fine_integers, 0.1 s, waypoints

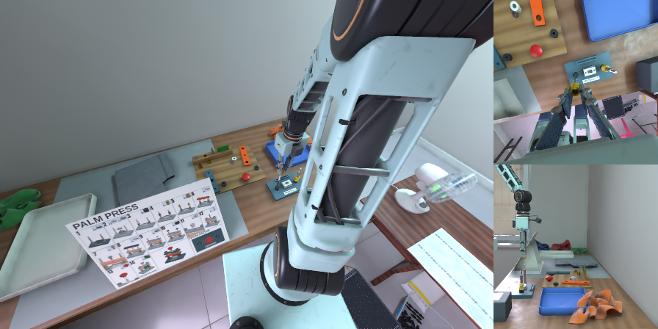R 371 -118 194, 0 1 -100, 19 -98 -1, 19. Base. Camera -6 119 736, 62 -13 -78, -21 -98 0
37134,-11775,19406,-31223,-2919,24,1926,0,0,0

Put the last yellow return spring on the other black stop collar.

37165,-11803,17665,-31278,-3048,2,0,45,-1,-1
